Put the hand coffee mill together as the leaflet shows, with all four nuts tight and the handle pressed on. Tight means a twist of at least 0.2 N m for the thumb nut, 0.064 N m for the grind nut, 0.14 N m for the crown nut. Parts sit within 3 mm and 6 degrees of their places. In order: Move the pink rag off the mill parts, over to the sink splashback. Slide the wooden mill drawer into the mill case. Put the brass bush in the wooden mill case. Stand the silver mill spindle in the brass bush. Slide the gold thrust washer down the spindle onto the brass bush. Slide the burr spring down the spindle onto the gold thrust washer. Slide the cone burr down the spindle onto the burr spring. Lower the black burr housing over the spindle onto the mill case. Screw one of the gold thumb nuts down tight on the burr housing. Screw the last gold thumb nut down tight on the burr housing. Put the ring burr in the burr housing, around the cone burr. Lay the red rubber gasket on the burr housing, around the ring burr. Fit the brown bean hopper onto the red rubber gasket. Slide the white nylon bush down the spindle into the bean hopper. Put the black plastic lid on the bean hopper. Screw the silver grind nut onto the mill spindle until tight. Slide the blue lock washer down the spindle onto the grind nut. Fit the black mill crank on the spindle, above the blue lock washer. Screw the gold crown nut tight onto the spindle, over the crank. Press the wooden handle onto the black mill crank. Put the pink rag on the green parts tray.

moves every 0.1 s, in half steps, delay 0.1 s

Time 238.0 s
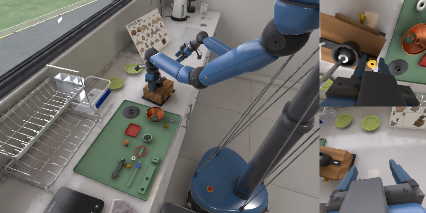C545 R528687543436575513520500598094e627652485 L490699480501600500475500403037e545633423

L500498500500400502500
L502500500500398500500
L500500500500396500500
L500500498500396500500
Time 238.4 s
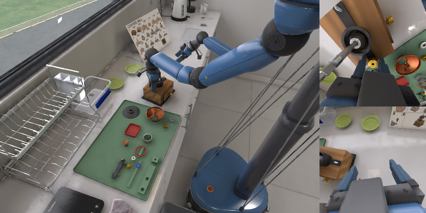C545 R528687543436575513520500598094e627652485 L490699481500600500540500408037e545634423

L500500498500398500500
L500500500500398500500
L500498500500398500500
L502498500500398500500
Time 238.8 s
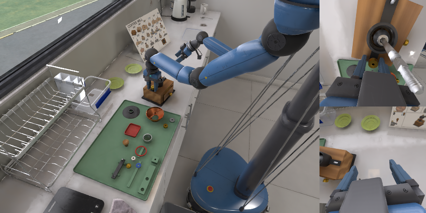C545 R528687543436575513520500598094e627652485 L490699480500600500593500463037e545634423

L502500500500396500500
L500500500500396500500
L500500500500398500500
L500500500500398500500
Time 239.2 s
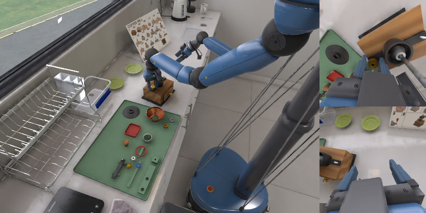C545 R528687543436575513520500598094e627652485 L490699480500600500592500539037e545634423

L500500500500398500500
L500498500500398500500
L500498500500396500500
L500500500500400500500
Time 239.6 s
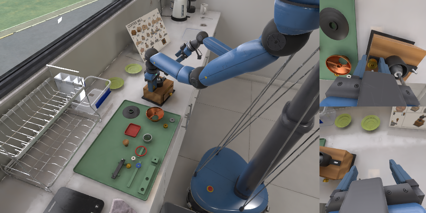C545 R528687543436575513520500598094e627652485 L490699480500600500529500596037e545633423

L502500500500420500500
L502498500500442500500
L500498500500470500500
L500500500500490500500
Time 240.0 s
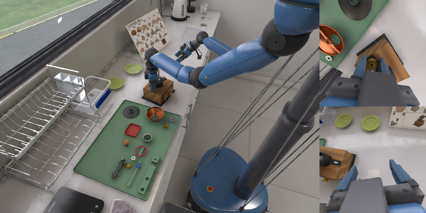C545 R528687543436575513520500598094e627652485 L490699480500600500475500597037e545633423

hold
hold
L502498498
L504496498
hold
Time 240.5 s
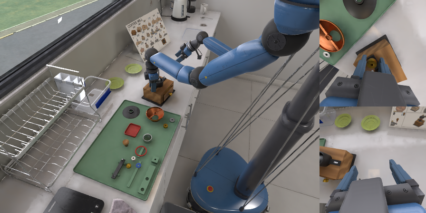C545 R528687543436575513520500598094e627652485 L490699480500600500474500596037e545633423

hold
L500498500500500500464
hold
hold
L500500500
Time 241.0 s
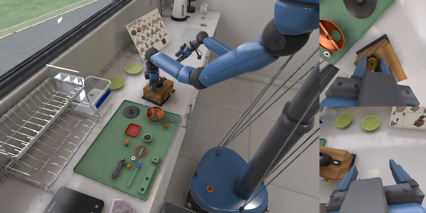C545 R528687543436575513520500598094e627652485 L490699480500600500474500596037e546634423

hold
hold
L500500500500504500500
L500500500500522500500
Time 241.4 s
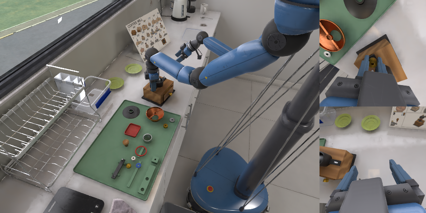C545 R528687543436575513520500598094e627652485 L490699480500600500474500596024e546634423

L500500500500544500500
L500500500500572500500
L502498500502592500500
L500498500502600500500
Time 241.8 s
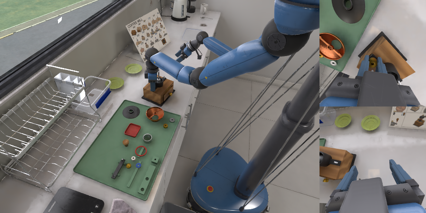C545 R528687543436575513520500598094e627652485 L490699480500600500516500599024e546634423

L500498500500602500500
L500498500500604500500
L500498500500604500500
L500498500500602500500
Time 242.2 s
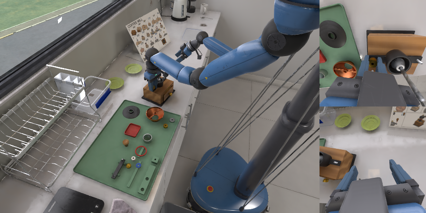C545 R528687543436575513520500598094e627652485 L490699480500600500574500567024e546634423

L500498500500602500500
L500498500500602500500
L500498500500602500500
L500498500500604500500
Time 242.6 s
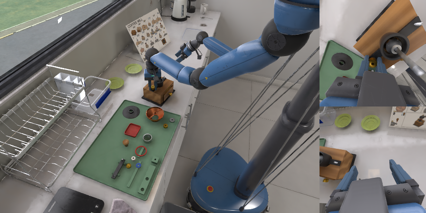C545 R528687543436575513520500598094e627652485 L490699480500600500600500496024e546634423

L500498500500604500500
L500498500500602500500
L500498498500602500500
L500498498500604500500
